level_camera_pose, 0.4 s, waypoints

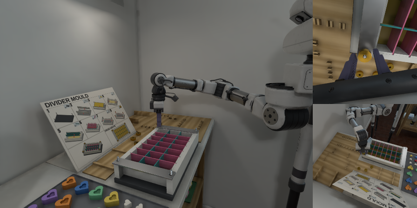R 7 307 835, -1 100 -1, -4 -1 -100, 38. Base. Camera 397, -1 24 97, 100 3 0
R502577459499600499496499400038 B500500500

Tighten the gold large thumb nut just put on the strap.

R502577459500600500502500400032
